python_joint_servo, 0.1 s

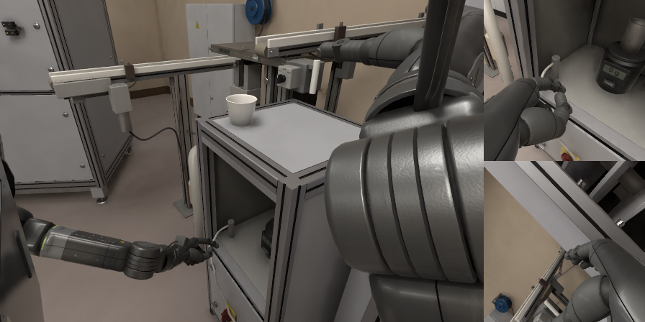R joints 57 19 -21 139 17 -72 109, 458 -54 740, 46 89 7, 84 -45 28, 96, tips 15 -12 123, 21 106 124, 4 106 125, -13 107 122, -28 104 102. L joints -6 42 -33 108 -28 -46 131, 409 257 110, 50 -41 -76, -64 -77 0, 0, tips 33 -78 95, 28 -110 121, 5 -40 64, -10 -38 59, -22 -38 55. Torso joints 211. Camera 157 -206 760, 53 68 -50, 79 -61 2
right.servo_j([1.002, 0.338, -0.369, 2.434, 0.302, -1.255, 1.897])
right.gripper.move(0.096)
right.move_thumb(0.015, -0.012, 0.123)
right.move_index(0.021, 0.106, 0.124)
right.move_middle(0.004, 0.106, 0.125)
right.move_ring(-0.013, 0.107, 0.122)
right.move_little(-0.028, 0.104, 0.102)
left.servo_j([-0.101, 0.725, -0.569, 1.887, -0.482, -0.812, 2.292])
left.gripper.move(0.000)
left.move_thumb(0.033, -0.078, 0.095)
left.move_index(0.028, -0.110, 0.121)
left.move_middle(0.005, -0.040, 0.064)
left.move_ring(-0.010, -0.038, 0.059)
left.move_little(-0.022, -0.038, 0.055)
torso.move(0.211)

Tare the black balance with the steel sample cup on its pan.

left.gripper.move(0.012)
left.move_thumb(0.027, -0.039, 0.124)
left.move_index(0.023, -0.107, 0.124)
left.move_middle(0.005, -0.050, 0.105)
left.move_ring(-0.010, -0.036, 0.085)
left.move_little(-0.020, -0.034, 0.069)
